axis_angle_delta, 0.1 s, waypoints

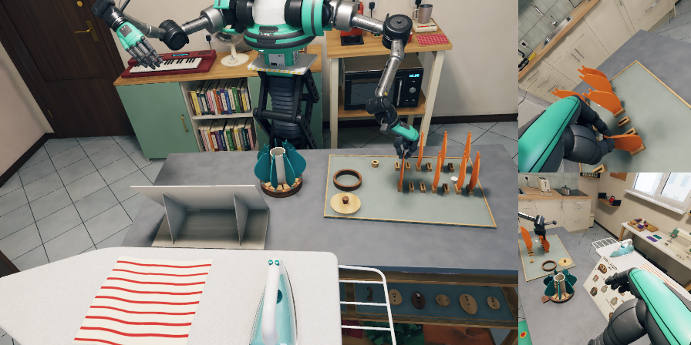R 533 -213 1339, -34 26 -90, 59 81 1, 96, tips 15 -12 123, 21 106 124, 4 106 125, -13 107 122, -28 104 102. L 337 624 950, 1 -1 -100, 27 -96 1, 0, tips 15 -39 124, 17 -54 125, 7 -44 72, -10 -40 64, -21 -39 58. Base. Camera 1414 710 1764, -65 -42 -63, -45 88 -13

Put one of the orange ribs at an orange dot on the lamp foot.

right position: 0.0 0.0 0.0; rotation: -0.31 -0.38 -0.87 0.7; thumb: 0.0 0.0 0.0; index: 0.0 0.0 0.0; middle: 0.0 0.0 0.0; ring: 0.0 0.0 0.0
left position: 0.0 0.0 0.2; rotation: 0.67 0.74 -0.07 0.5; thumb: 0.0 -0.8 -0.2; index: 0.1 0.7 -0.2; middle: 0.0 0.0 -0.4; ring: 0.0 0.0 -0.4; little: 0.1 -0.1 -0.3
base: 0.0 0.0 0.0
